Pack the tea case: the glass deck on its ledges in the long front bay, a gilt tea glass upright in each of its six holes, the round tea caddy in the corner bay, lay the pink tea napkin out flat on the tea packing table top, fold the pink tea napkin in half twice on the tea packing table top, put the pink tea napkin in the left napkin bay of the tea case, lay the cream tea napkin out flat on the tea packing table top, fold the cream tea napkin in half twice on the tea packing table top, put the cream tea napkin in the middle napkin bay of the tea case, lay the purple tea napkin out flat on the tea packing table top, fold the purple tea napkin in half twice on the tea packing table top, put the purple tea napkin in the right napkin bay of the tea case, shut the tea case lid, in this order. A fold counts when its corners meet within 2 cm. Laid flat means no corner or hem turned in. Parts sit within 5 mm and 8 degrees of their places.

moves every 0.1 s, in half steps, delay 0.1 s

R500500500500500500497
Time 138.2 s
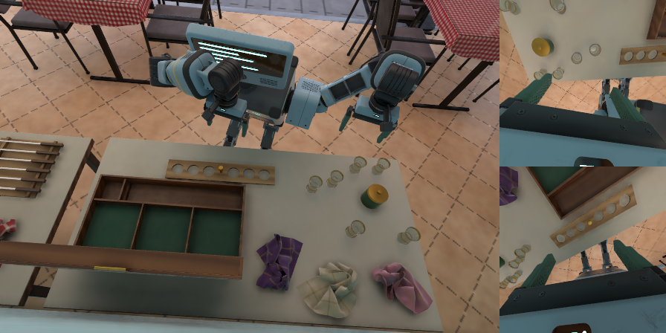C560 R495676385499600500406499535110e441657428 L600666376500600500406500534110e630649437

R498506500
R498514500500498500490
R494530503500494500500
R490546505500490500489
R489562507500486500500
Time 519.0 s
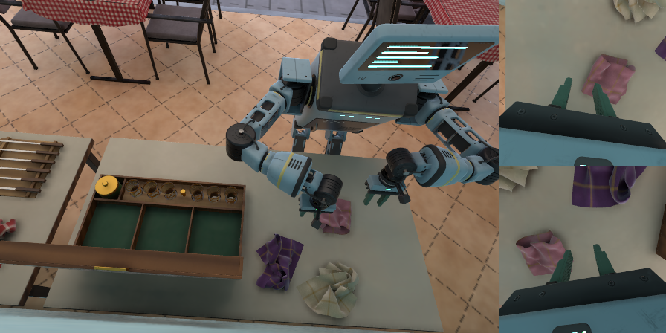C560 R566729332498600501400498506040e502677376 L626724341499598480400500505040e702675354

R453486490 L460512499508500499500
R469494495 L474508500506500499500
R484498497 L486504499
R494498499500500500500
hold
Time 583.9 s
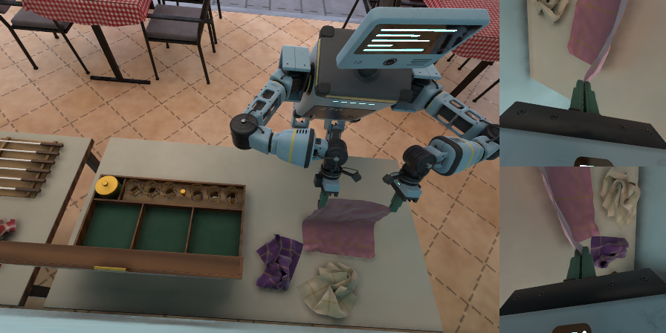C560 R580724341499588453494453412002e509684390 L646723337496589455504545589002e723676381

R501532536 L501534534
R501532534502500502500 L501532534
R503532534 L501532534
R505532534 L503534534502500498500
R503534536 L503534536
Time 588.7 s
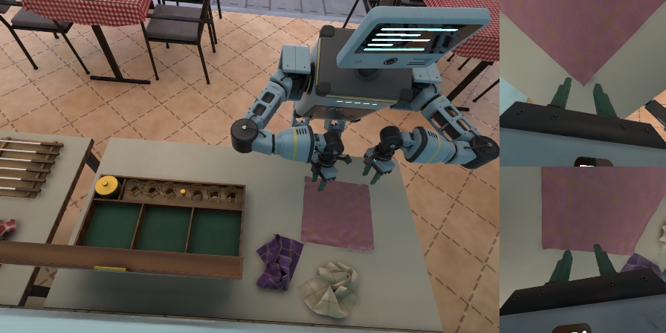C560 R585740366500596472533474409042e510690390 L641740376501597475466524591042e717688378

R508488453505472508500 L478488502506470505500
R506488453504470506505 L478490502506470505505
R506488453504470506500 L478490502507472507500
R508490453503472506500 L476488502507472507503
R508490451503472508500 L478488504506470505500
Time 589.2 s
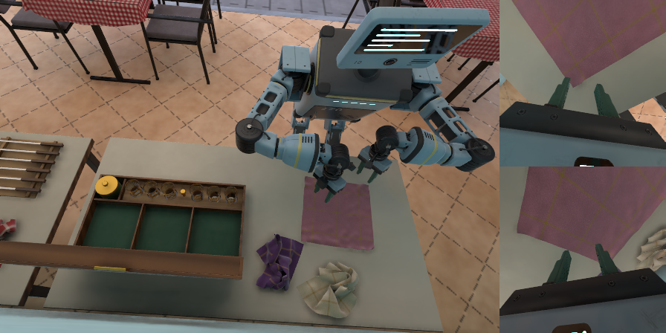C560 R588737351501598478560482422047e515686386 L635737377501598482438515577046e710688375

R506490453505470508500 L476490502504470506500
R510492455504470506500 L476490502505472508500
R516496456503472506503 L478494504504472506500
R527500460503470506500 L478498504504470504500
R533502461503470506496 L476502502504470504500
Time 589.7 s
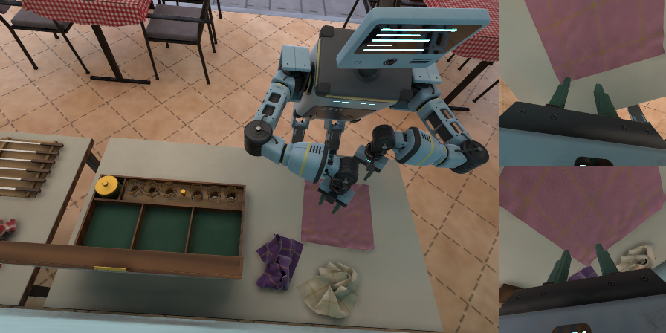C560 R591735339500598482580489441050e524684382 L629735377500599486419508558045e704689372

R537502461500470504500 L476504502504470504500
R537502461500470504500 L476504502504470504500
R537504463500470504505 L476504502502470504500
R537506463500472504500 L476504500502470504500e478500496
R537506463500470504500 L476506500504470504500
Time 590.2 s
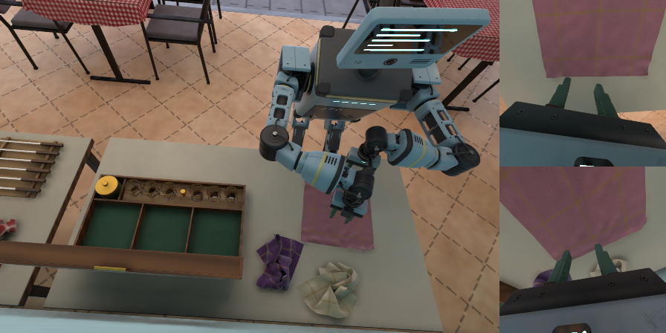C560 R600736329501599484593493464045e535684378 L623735378500599490406504535045e698690371

R539504463500470504500 L476504502504472504500
R535504467502474504500 L480504504502474502500
R532502473500478504500 L482502502502478502500
R522502480500484502500 L488502501502484502500
R513500487500490502500 L492502501500490502500
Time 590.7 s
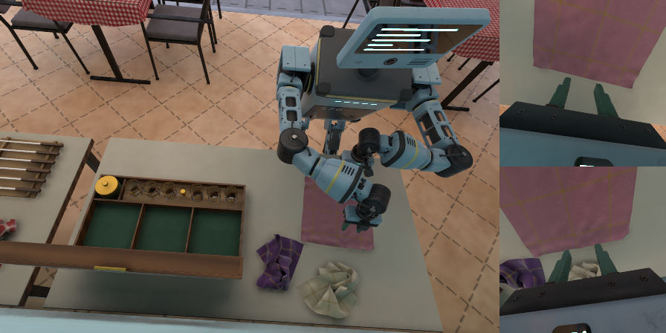C560 R610737320501599486599498489045e551684376 L617737378500600493400501509045e692692370

R506500496
hold
hold
hold
R498504498 L500504500
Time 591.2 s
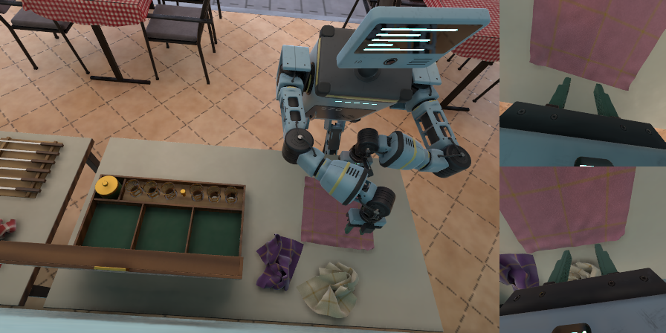C560 R612737318501599486600498494045e554684376 L616737378500600493400500505045e692692370

R494510499 L500508498502502500500
R490518499500504500500e490502501 L498516496502504500500
R488524497500506500500 L498524496500504500500
R484526495500506500500 L496530496500506500500
R480532496500506500500 L496534496502506500500
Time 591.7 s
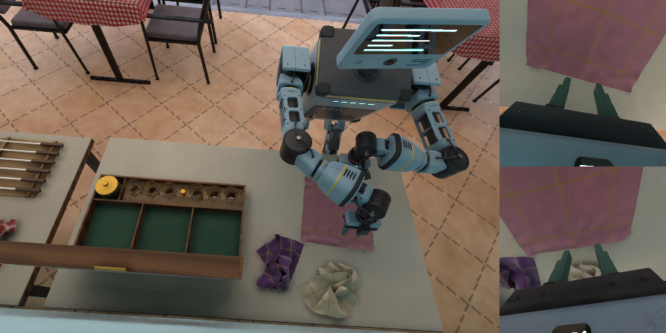C560 R609742317500599486599498490045e552686376 L616742377500600494400500509045e692695371

R480534496500506500500 L496536496502506500500
R480536496500506500500 L496536496500508500500
R481536494500506500500 L496536496500508500500
R485536493500506500500 L496536496e500512502
R492534495 L500534498500502500500
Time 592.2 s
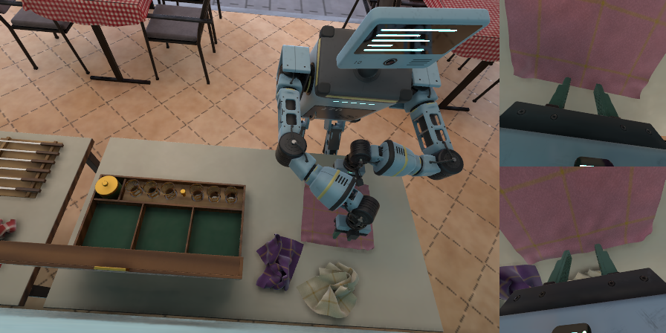C560 R604752316499599486599498484045e549692377 L614752376500600495401500514045e691700371

R496530498 L500528500
R500522500 L500520500
R500514500 L500512500
hold
hold
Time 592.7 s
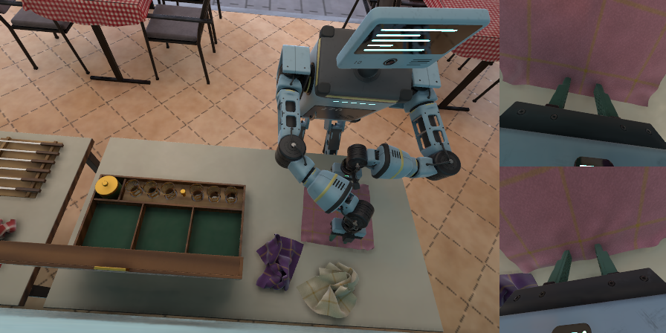C560 R604757316499599486599498484045e550694377 L614757376500600495401500515045e691702372

hold
R500502498 L500502502
R500506498 L500506500
R500510500 L500510500
R500512500 L500510500
R500510500 L500508500
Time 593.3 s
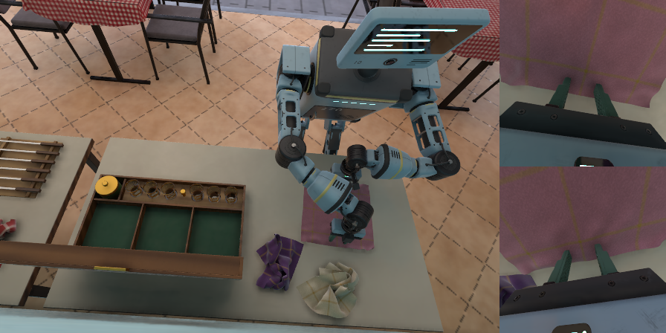C560 R604758315499599486599498484045e550695377 L614758376499600495401500515045e691703372

R500510500
hold
L500506500
R500508500
L500504500
R500506500500500500492 L500504500502500500492
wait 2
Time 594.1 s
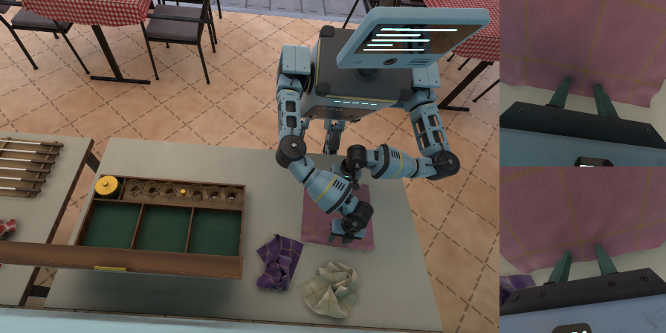C560 R604758315499599486599499484039e550695377 L614758377499600495401500515041e691703372

L500504498500500500503
R500506500500500498495 L500506498500500500496
hold
L502504500
R500508500
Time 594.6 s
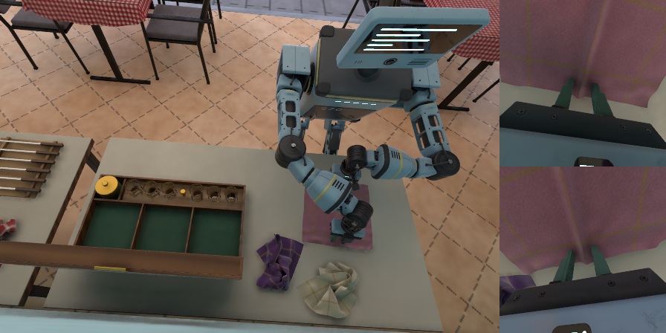C560 R604758315499599485599498484032e550695377 L614758377499600495401500515033e691703372

R500508500500500500494 L500504500500500500493
L500506500
R502506500
hold
R502506500500500500495 L500504498500500500495
hold
